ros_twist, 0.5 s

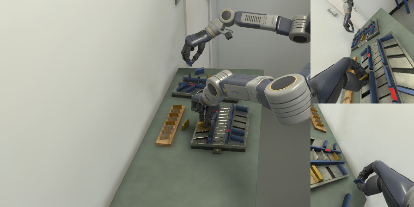R 646 -362 74, 33 1 -94, 80 53 28, 5, tips 15 36 124, 24 56 125, 7 56 126, -10 41 57, -22 41 52. L 513 92 39, 21 -3 -98, -35 93 -10, 5, tips 14 -37 125, 24 -56 125, 7 -57 126, -10 -43 56, -22 -42 51. Base. Camera 305 1344 759, 26 -85 -45, -97 -25 -8

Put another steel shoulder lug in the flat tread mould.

right_twist: {linear: {x: -0.046, y: 0.139, z: 0.003}, angular: {x: -0.08, y: -0.01, z: 0.45}}
right_gripper: {position: 0.000}
right_thumb: {thumb_x: 0.000, thumb_y: 0.000, thumb_z: 0.000}
right_index: {index_x: 0.000, index_y: 0.000, index_z: 0.000}
right_middle: {middle_x: 0.000, middle_y: 0.000, middle_z: 0.000}
right_ring: {ring_x: 0.000, ring_y: 0.000, ring_z: 0.000}
right_little: {little_x: 0.000, little_y: 0.000, little_z: 0.000}
left_twist: {linear: {x: 0.001, y: 0.000, z: -0.003}, angular: {x: 0.00, y: 0.00, z: 0.00}}
left_gripper: {position: 0.006}
left_thumb: {thumb_x: -0.005, thumb_y: 0.028, thumb_z: 0.008}
left_index: {index_x: 0.003, index_y: -0.015, index_z: 0.003}
left_middle: {middle_x: 0.002, middle_y: -0.014, middle_z: 0.006}
left_ring: {ring_x: 0.000, ring_y: 0.000, ring_z: 0.000}
left_little: {little_x: 0.000, little_y: 0.000, little_z: 0.000}
cmd_vel: {linear: {x: 0.000, y: 0.000}, angular: {z: 0.000}}
